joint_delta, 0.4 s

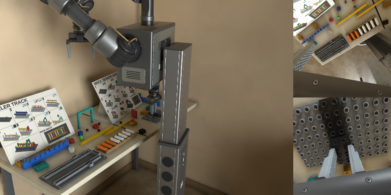R joints 36 72 -112 122 -22 -45 125, 152 -408 28, 0 0 -100, 21 98 0, 25. L joints 133 17 -99 127 -67 35 -37, 370 99 511, 0 0 -100, -87 -49 0, 110. Torso joints 904. Base. Camera -477 1355 855, 34 -87 -36, -93 -37 2

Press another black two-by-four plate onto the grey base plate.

R490487499472516517489475 L501495500494499502498500 T499 B500500500
